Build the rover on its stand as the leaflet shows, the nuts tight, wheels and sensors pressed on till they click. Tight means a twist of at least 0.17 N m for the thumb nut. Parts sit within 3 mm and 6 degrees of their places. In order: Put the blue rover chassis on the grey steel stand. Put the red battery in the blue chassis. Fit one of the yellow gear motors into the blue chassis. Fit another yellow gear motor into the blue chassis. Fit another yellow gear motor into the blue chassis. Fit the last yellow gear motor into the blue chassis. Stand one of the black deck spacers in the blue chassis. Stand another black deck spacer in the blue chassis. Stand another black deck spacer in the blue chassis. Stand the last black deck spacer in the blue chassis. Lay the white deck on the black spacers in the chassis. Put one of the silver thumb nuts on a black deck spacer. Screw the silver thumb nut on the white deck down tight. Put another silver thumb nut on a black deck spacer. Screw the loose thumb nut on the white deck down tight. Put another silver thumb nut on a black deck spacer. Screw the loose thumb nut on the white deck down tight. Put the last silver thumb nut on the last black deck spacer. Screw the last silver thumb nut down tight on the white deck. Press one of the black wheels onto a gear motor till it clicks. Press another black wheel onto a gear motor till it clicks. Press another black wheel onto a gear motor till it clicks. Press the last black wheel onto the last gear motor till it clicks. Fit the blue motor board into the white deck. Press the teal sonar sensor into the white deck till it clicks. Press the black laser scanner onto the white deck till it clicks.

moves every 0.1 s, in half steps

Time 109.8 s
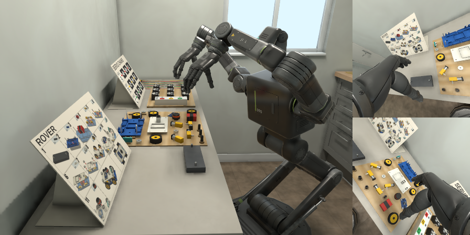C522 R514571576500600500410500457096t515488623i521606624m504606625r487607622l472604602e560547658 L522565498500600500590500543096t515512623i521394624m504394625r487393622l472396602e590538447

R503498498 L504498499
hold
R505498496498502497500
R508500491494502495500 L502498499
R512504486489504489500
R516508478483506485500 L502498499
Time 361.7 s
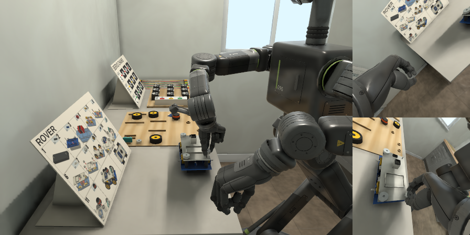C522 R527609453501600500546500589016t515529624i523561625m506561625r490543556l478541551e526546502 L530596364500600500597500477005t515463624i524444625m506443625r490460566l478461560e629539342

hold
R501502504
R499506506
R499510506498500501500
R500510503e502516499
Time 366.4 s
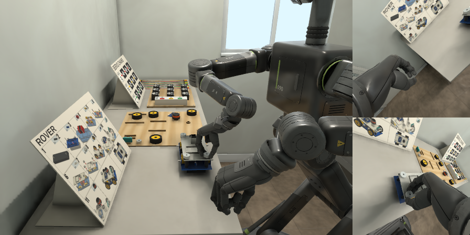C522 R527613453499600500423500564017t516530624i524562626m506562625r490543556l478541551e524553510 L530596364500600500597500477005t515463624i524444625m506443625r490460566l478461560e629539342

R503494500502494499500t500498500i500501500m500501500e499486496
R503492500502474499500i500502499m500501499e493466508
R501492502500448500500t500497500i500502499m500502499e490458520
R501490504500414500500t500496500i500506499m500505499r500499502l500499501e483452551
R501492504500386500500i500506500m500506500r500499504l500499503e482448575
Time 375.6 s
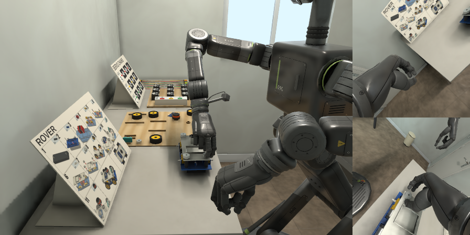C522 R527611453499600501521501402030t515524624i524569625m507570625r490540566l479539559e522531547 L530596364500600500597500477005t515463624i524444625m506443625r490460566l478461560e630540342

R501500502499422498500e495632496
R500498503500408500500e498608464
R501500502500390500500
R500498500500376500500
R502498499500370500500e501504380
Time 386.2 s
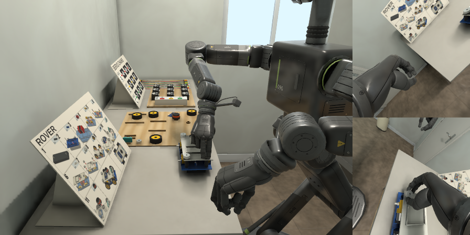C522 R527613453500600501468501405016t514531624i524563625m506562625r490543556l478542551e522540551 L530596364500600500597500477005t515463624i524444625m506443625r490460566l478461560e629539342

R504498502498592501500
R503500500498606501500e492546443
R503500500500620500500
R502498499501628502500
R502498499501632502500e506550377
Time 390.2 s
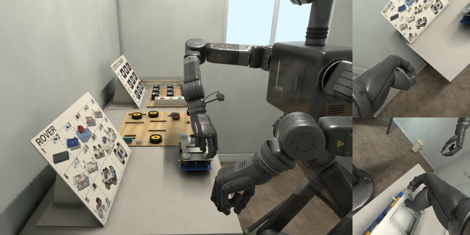C522 R527611453500600500539501408030t515524624i524569626m506570625r490540566l479539559e521538548 L530596364500600500597500477005t515463624i524444625m506443625r490460566l478461560e630540342

R498496501500408500500e499608466
R500500503500390500500
R501500502500376500500
R502498499500370500500e499506374
R502498499501368502500e505484370
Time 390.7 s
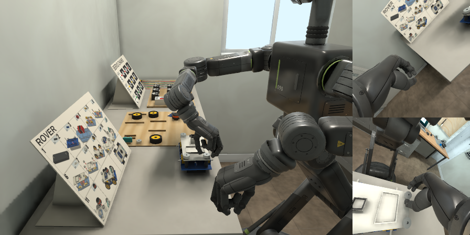C522 R527611453500600499595500470030t515524624i524569626m506570625r490540566l479539559e521554530 L530596364500600500597500477005t515463624i524444625m506443625r490460566l478461560e630539342

R500496500501368502500e514472373
R501498502501370502500
R500502503502370503500
R500506503502382503500t500504500i500494499m500495500
R500506503502404503500
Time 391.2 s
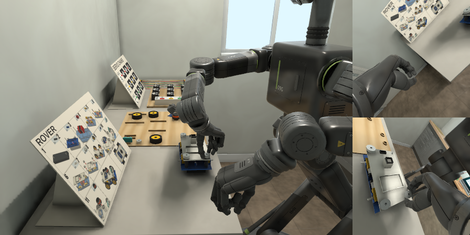C522 R527612452501600500564499577026t515526624i524566625m506567625r490540566l479539559e525551506 L531596364500600500597500477005t515463624i524444625m506443625r490460566l478461560e629540342

R500504503502434503500t500504500i500494500m500495500
R500502503501468504500t500503500i500496500m500495500
R500500503500490503500t500503500i500501500m500495500
Rt500504500m500495500
R500498503500510500500t500502499i499497499m500499499
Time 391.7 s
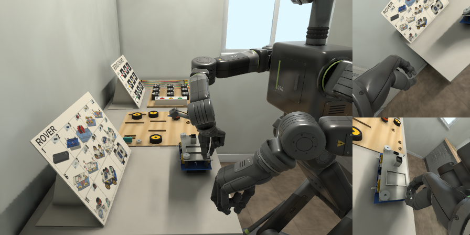C522 R527613452500600500546500589019t515529624i524565625m506562626r490540566l479539559e526550502 L531596364500600500597500477005t515463624i524444625m506443625r490460566l478461560e629540342

R498500501500534500500t500506498i499494499m500498498r500500498l500501498e499502506
R500500503500566500500i499495499r500500497l500500497
R500500503500600503500t501507499m500497499r500500497l501500497
R501500504498620501500t502507499i499495499m500496499r500500497l501500497e478520567
R501500504500628500500t503509498m500495498r500500497
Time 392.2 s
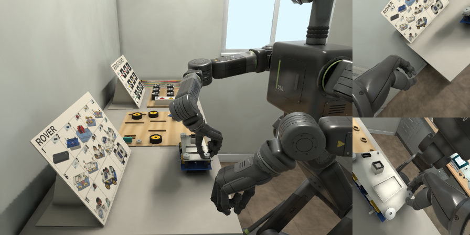C522 R527613452499600500594501534017t514530624i524562625m507562625r490540562l479539555e524553511 L530596364500600500597500477005t515463624i524444625m506443625r490460566l478461560e629539342

R501500504499630498500t503511497i499495499r500500497l500500498e479512604
R501500504497630500500t503512497i499494499m499494498r500500497l500500498
R501498504498630501500t503512496i499494498l500501498
R502500506498630501500r500501498l500501498e500492621
R502500503497620500500r500501498
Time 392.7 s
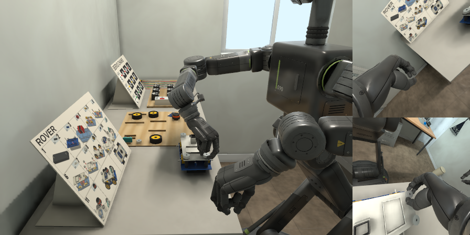C522 R526613453499600501572501431016t514531623i524562625m506562625r490540558l479540552e521554539 L530596364500600500597500477005t515463624i524444625m506443625r490460566l478461560e630540342

R502498503497602500500l500501499e505460575
R502498503498586501500
R502498503498578501500r499501499l500501499e502442529
R505500504498572501500
R505498504498566501500e501450504
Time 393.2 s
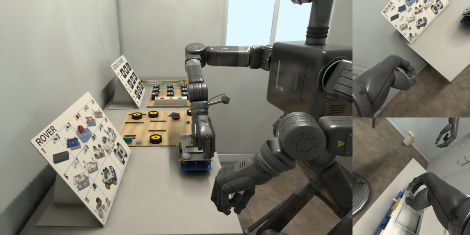C522 R526613453500600501515501401016t515531623i524562625m506561625r490541556l478541551e522543551 L531596364500600500597500477005t515463624i524444625m506443625r490460566l478461560e630540342

R505500504500564500500t503512497i499493498r500502499l500501500
R504500502500564500500
R504500502500574500500
R504500502500586500500e497546482
R504500502500598500500
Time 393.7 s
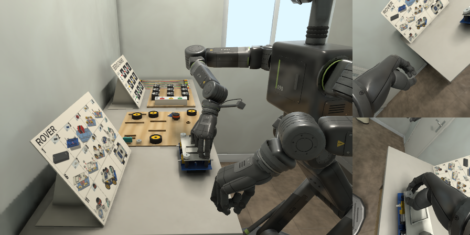C522 R527613453501600500448500414016t514531624i524562625m506561625r490543556l478542551e522545550 L530596364500600500597500477005t515463624i524444625m506443625r490460566l478461560e629539342

R503500500501612502500e491546429
R503500500501622502500
R503498500501628502500e501546380
R503498500501632502500e509544374
R504500499503632500500e512506372
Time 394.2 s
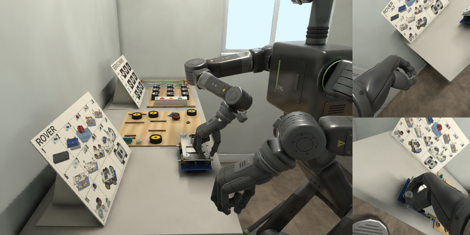C522 R527613453501600499400501492016t514530624i524561625m506561625r490543556l478542551e521556528 L531596364500600500597500477005t515463624i524444625m506443625r490460566l478461560e630540342

R504500499503622500500t505512497e514464381
R503498500503600500500e514452406
R503498500503574500500
R503498500503538500500
R503498500502514499500
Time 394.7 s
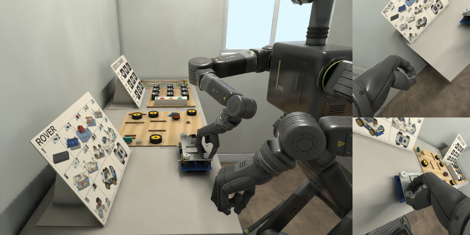C522 R527613453500600500422500562016t516531624i524562625m506562625r490543556l478542551e524551510 L531596364500600500597500477005t515463624i524444625m506443625r490460566l478461560e629540342

hold
hold
Rt503510497i498494498
R503496500t501505499i499497499m500498499
Rt500499500i501500500m500501500
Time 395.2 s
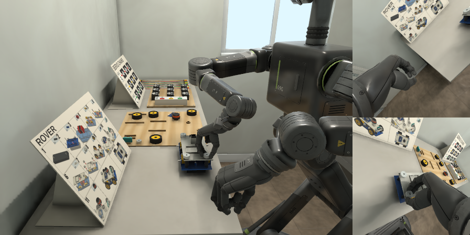C522 R527613453500600500423500563016t516531624i524562625m506562625r490543556l478542551e524552510 L531596364500600500597500477005t515463624i524444625m506443625r490460566l478461560e630540342

R501494502500496500500t500499500i501501500
R501494502500474500500t500498500i500501500m500501500
R501492502500448500500t500498500i499502500m500502500e491466522
R502490503500414500500t500496500i500504500m500503500e486450544
R501490504500388500500t500496500i500505500m500506499r500498504l501498503e482444575
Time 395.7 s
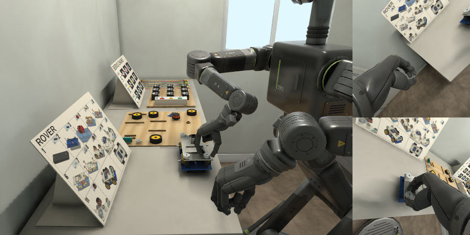C522 R527612452500600500403500526024t515527624i524566625m506566625r490543556l478542551e522546514 L531596364500600500597500477005t515463624i524444625m506443625r490460566l478461560e629539342

R502494506502374499500r500499503l500499503e483450596
R501496504500370500500t500498500i499502500m501503500r500498507l500499504
R501498504500370500500r500499504l500499502e497460614
R501498504500372500500r500500504l501498504
R501498504499382498500r500500502e511456580
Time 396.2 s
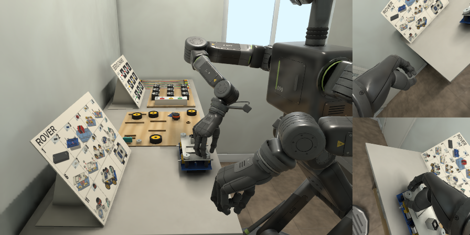C522 R527612453500600501433501425030t515524624i523569625m507570625r490541563l478539557e520535539 L531596364500600500597500477005t515463624i524444625m506443625r490460566l478461560e630540342

R500498503499394498500r500500502l501499503
R497496502499410498500r500500502
R498496501499434498500r500500502e511434489
R497496500498454497500r500499501
R498498501499464498500
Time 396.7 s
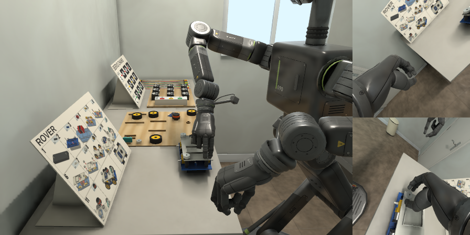C522 R527611453500600501490501400030t515524624i523569625m507570625r490540566l479539559e523520542 L531596364500600500597500477005t515463624i524444625m506443625r490460566l478461560e630540342

R496498501498466501500e503482485
R498498501498466501500
R500500503499464498500e486570534
R500498503500460500500e485596539
R500498503500442500500e488622530
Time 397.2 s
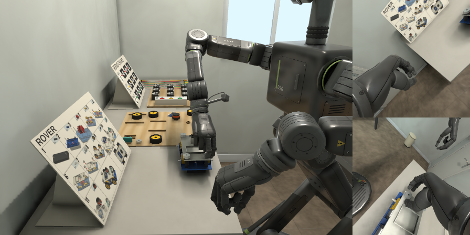C522 R527611453500600500522501402030t515524624i523569625m507570625r490540566l479539559e522528546 L530596364500600500597500477005t515463624i524444625m506443625r490460566l478461560e629540342

R501498502500426500500e493632510
R500500503499414498500e497620482
R500500503500398500500
R500498500500382500500
R502496499500372500500
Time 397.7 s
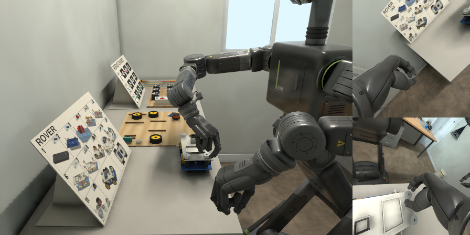C522 R526611453500600500588500452031t515524624i523569625m507570625r490540566l479539559e520552538 L530596364500600500597500477005t515463624i524444625m506443625r490460566l478461560e630540342

R503498500500370500500e505504372
R501498502501368502500e512482372
R501498502500368503500
R501502502501368504500
R501504502502374503500t500502500i500497500m500497500
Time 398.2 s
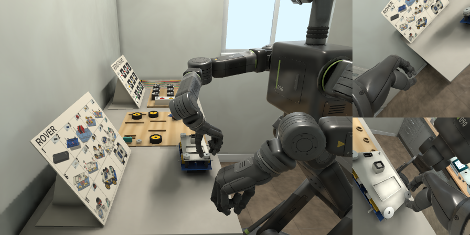C522 R527612452501600499582500558030t515524624i523569625m507570625r490540566l479539559e523551511 L531596364500600500597500477005t515463624i524444625m506443625r490460566l478461560e629540342

R500506503502394503500t500504500i500495500m500495500e520482434
R498506501502420503500i500495500m500495500
R497504502501456504500t500503500i500495500m500495500
R500500503t500503500i500495500m500495500
Ri500500499m500495500
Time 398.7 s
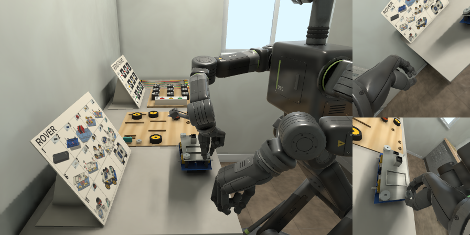C522 R527613452500600500547500588019t515529624i524564626m507563626r490540566l479539559e526549502 L531596364500600500597500477005t515463624i524444625m506443625r490460566l478461560e629539342

R500498503501504502500t500503501i500501500m500501500
R498500501500522500500t500505499i499495499m500497499
R501500502500546500500t501515495i499489497m499492496r500500498l500501498
R500500503500578500500m499491496r500500497l501500497e490514530
R500500503498604501500t502516495i498490497m499491496r500500497l501500497
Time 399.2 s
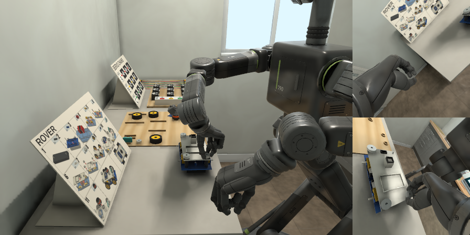C522 R527613452500600501577500564015t514531624i524562625m506561625r490540564l479539557e525551505 L530596364500600500597500477005t515463624i524444625m506443625r490460566l478461560e629540342

R500498503498618501500t503517494i498490497r500500497l501501497e479516571
R501498504500618500500t504520493i498489496m500490496r500500497l500500498
R501498504499618498500t504522492i498487496r500500497l500500498e483514599
R501498504497620500500t505525490i497486495m500488495r500500497l500500498
R501498504498620501500l500501498e494500616
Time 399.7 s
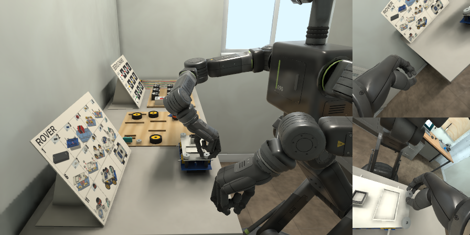C522 R526613453500600501595500468014t514532623i524562625m506561625r490540559l479539553e521555527 L530596364500600500597500477005t515463624i524444625m506443625r490460566l478461560e629539342

R504498505498618501500r500501498
R504498505498612501500r500501498l500501499e503480596
R502498503498604501500e504460578
R502498503498592501500
R502498503498580501500r499501499l500501499e503444533
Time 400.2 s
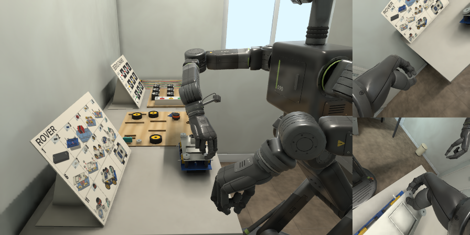C522 R526613453500600501535501406014t514532623i524562625m506561625r490541557l479541552e521548549 L531596364500600500597500477005t515463624i524444625m506443625r490460566l478461560e630540342

R502498503498570501500
R505500504500566500500e501470512
R505500504500568500500t506524490r500502499e504520515
R504500502500572500500t507522492i498487496m500489495e507568515
R502498503500576500500t508525490i498487495m499487494e510594507
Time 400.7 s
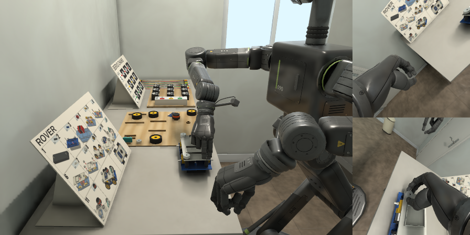C522 R527613453500600501476501403014t512531623i524561625m506561625r490543556l478542551e522547553 L530596364500600500597500477005t515463624i524444625m506443625r490460566l478461560e630540342

R502498503500588500500
R502498503500602500500i497487495m499487494
R503498500500600503500t509525490
R503498500500582503500
R501498502501550502500
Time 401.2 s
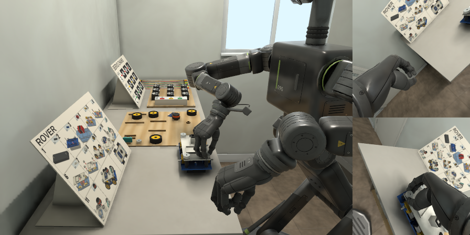C522 R527613453500600499417499444014t511532623i524560625m506562625r490543556l478542551e523563545 L531596364500600500597500477005t515463624i524444625m506443625r490460566l478461560e630540342

R501498502502524499500
Rt512525490
hold
hold
hold
hold
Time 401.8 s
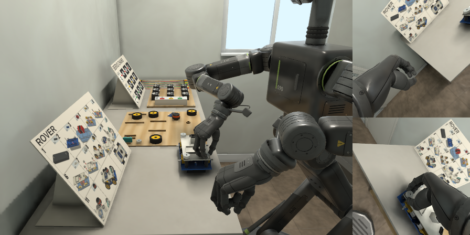C522 R527613453500600500414500448014t512532623i524560625m506562625r490543556l478542551e523564542 L530596364500600500597500477005t515463624i524444625m506443625r490460566l478461560e630540342

R502498503
R504498505t513525490i497487495
hold
hold
R502498503500516500500
R502498503500530500500
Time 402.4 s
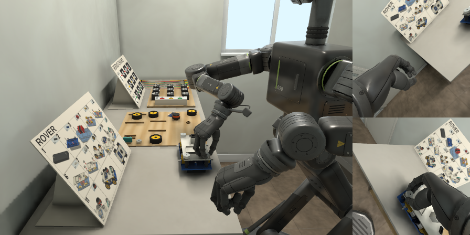C522 R527613453500600500413500451014t514532623i524560625m506562625r490543556l478542551e523564541 L530596364500600500597500477005t515463624i524444625m506443625r490460566l478461560e630540342

R502498503500538500500
R504498502500538500500
R502498503501526502500
Rt498517493i497488495m500483492
Rt492509497i498490497m500486494
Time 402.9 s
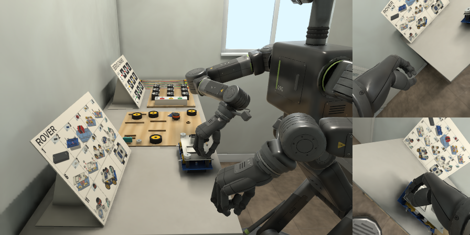C522 R527613452500600500404499472000t527549617i523554623m506559624r490543556l478542551e524567535 L530596363500600500597500477005t515463624i524444625m506443625r490460566l478461560e629540342

hold
Rt492508498i499490497m499488495
Rt492509497i499489496m499487495
Rt494506498i499490496m499488495
Rt493495502i499498498m500496497r500499504l500499501
R503498508t490481505i500508500m501507499r500496505l501498506
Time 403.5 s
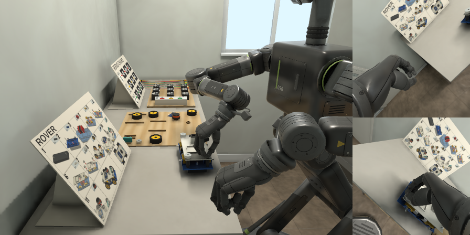C522 R527613452499600500404499472000t528549618i524556625m505558625r490543557l478541551e524567535 L530596364500600500597500477005t515463624i524444625m506443625r490460566l478461560e629540342

Rt490475506i501512500m501511500r500498508l501498505
Rt488472506i500511501m501511501r500499506l501499506
Rt486474505m500506501r500500504
Rt486481502r500500502l500500502
Rt495497500l500500501
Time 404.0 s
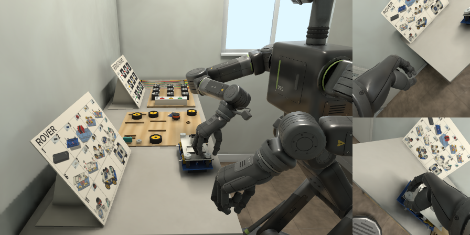C522 R527613453500600500404500473036t513518625i523569625m506570625r490540565l479539559e524567535 L531596364500600500597500477005t515463624i524444625m506443625r490460566l478461560e629540342

Rt501506500m500499500l500500501
Rt504508500
hold
R501486504t502499500i500504500m500504500
R498462507m500504500e493476500
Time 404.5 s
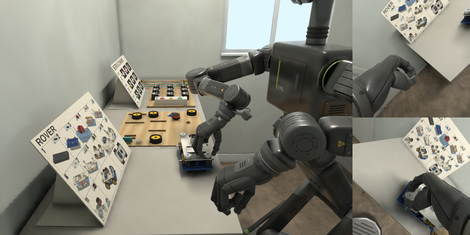C522 R527612453500600500404500472031t515524625i523570625m506569625r490540566l479539559e524567534 L531596364500600500597500477005t515463624i524444625m506443625r490460566l478461560e630540342

R479452519500492500500e491464525
R446468544500482500500e496464576
R417492572499470498500e510472624
R400506587499464498500e523476641
R393512590500458500500e534476633
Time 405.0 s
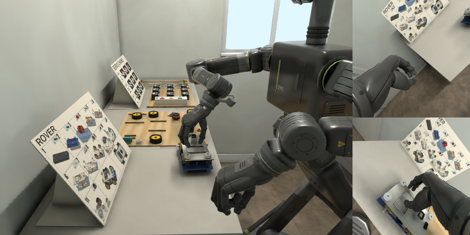C522 R513607465500600500410501456036t515522625i523573625m506573625r490540566l479539559e525559555 L531596364500600500597500477005t515463624i524444625m506443625r490460566l478461560e629539342

R392514589500456500500e539476616
R393516587498454501500e539478593
R393520590498454501500
R394522589498454501500
R398522587500456500500
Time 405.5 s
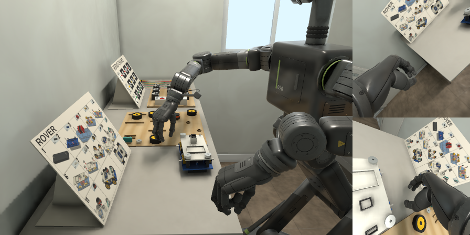C522 R487612487500600501434501425036t515522625i523573625m506573625r490540566l479539560e533554577 L531596364500600500597500477005t515463624i524444625m506443625r490460566l478461560e630540342

R399522583498458501500
R398526584498460501500
R401530584500462500500
R415532570500466500500
R439528552498474501500
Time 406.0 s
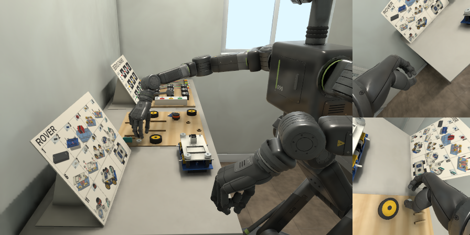C522 R464618505501600500459501409036t515522625i523573625m506573625r490540566l479539560e532559572 L530596364500600500597500477005t515463624i524444625m506443625r490460566l478461560e630540342

R469518529500486503500
hold
hold
hold
R498516501
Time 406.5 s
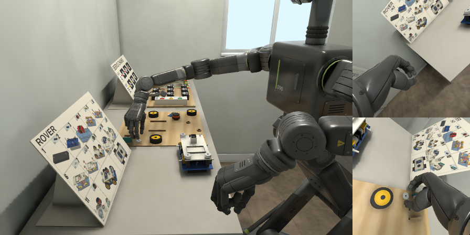C522 R458621510500600500467500406036t515522625i523573625m506573625r490540566l479539560e531561569 L531596364500600500597500477005t515463624i524444625m506443625r490460566l478461560e630540342

R497532500502500499500t500504500i500497500m500498500
R500538500t500507500i500495500m500495500
R501528502i500495500
R502514503t500506500i500495500m500495500
R501504502t500505500i500495500m500495500
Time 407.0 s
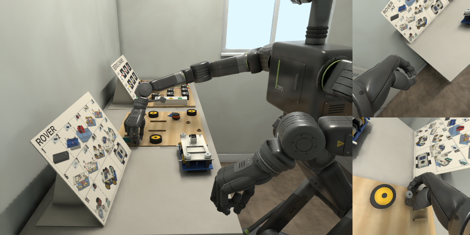C522 R458628510501600501467501406023t515529625i523567625m506567625r490540566l479539560e530564567 L530596364500600500597500477005t515463624i524444625m506443625r490460566l478461560e630540342

Rt500505500i500495500m500495500
R501498502t500503500i500497500m500495500
Rt500500499i500500499m500498500
Rt500506498i500497499m500499499
Rt501511497i499495499m500497499r500500498l500500498
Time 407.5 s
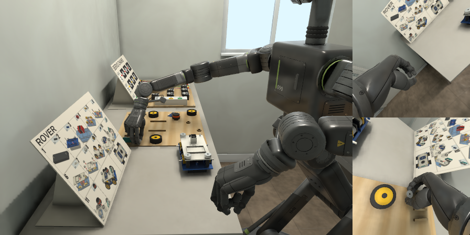C522 R458628510500600501467501406018t515530625i524564625m506563625r490540566l479539560e530564567 L530596364500600500597500477005t515463624i524444625m506443625r490460566l478461560e630540342

R501496502r500500497l501500497
R501484502t500509498m500496499r500500497
R501474502m500496498r500500497l501501497
R501476502r500500497
Rr500500497l500500498
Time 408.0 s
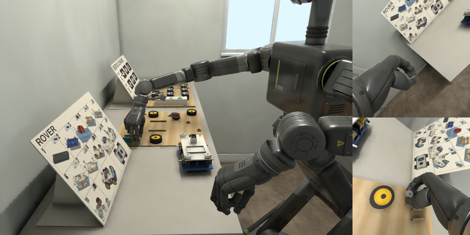C522 R458625510500600501467501406017t515532625i523564626m506563625r490540561l479540555e530563567 L530596364500600500597500477005t515463624i524444625m506443625r490460566l478461560e630539342

Rr500500497l500500498
hold
Rr500501498l500501498
R510490500498488501500
R526476498498468501500
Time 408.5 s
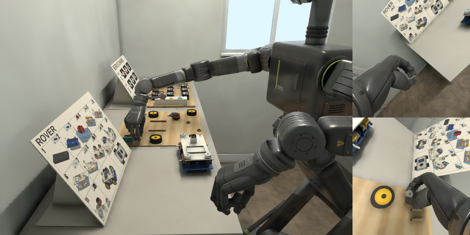C522 R459624510500600500472500404017t515532625i523564626m506563625r490541558l479541552e530563567 L530596364500600500597500477005t515463624i524444625m506443625r490460566l478461560e630540342

R545466493500446500500r500501498l500501499e496488498
R561462488500428500500e491482492
R570464486500418500500t501510497i499494498l500501499e489484486
R570468486499414498500t501511497m499495498r499502499e487488477
R569472488499416498500t501512497e485488474
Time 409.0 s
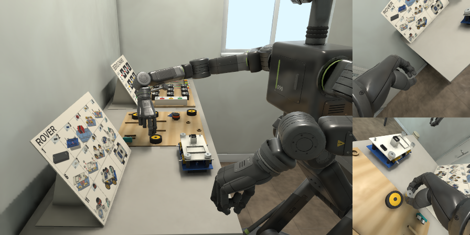C522 R473616506499600500535500406016t515532624i523564625m506563625r490543556l478542551e529560566 L530596364500600500597500477005t515463624i524444625m506443625r490460566l478461560e630540342

R567474489500416497500
R567474489502414499500m500495498
R564478488502414499500i499493498
R563478490500416500500
R563478490499416498500e488488471
